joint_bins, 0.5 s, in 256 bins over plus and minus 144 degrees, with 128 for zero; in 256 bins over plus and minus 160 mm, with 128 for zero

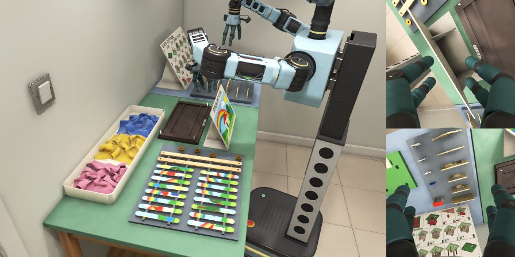R joints 91 48 -66 91 -89 115 134, 496 -253 320, 0 0 -100, 0 100 0, 112, tips 19 -66 131, 19 66 131, -19 66 131, -19 -66 131. L joints 101 36 -98 92 -69 103 40, 433 161 225, -32 9 -94, 90 -26 -34, 44, tips 19 28 131, 19 -32 132, -19 -32 132, -19 32 132. Torso joints 709. Base. Camera -69 1231 798, 39 -74 -56, -88 -48 2

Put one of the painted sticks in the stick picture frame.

128 128 128 128 128 128 128 255 128 128 128 128 128 128 128 128 128 128 128 128 125 130 127 128 135 122 147 75 128 126 127 128 130 127 128 130 127 128 126 127 128 128 128 128
